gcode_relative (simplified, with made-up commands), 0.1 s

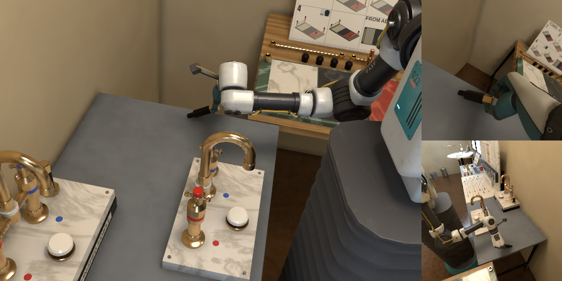R 353 -491 69, 17 -3 -98, -20 -98 0, 10, tips 16 30 124, 16 64 125, 6 45 63, -10 43 56, -22 42 51. Base. Camera 454 585 938, -7 -73 -69, -100 1 8

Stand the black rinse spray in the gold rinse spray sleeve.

G91 G1 X2.4 Y-0.7 Z2.7 A0.0 B0.0 C0.0 S0.0
M100 (thumb) 0.4 -1.1 0.1
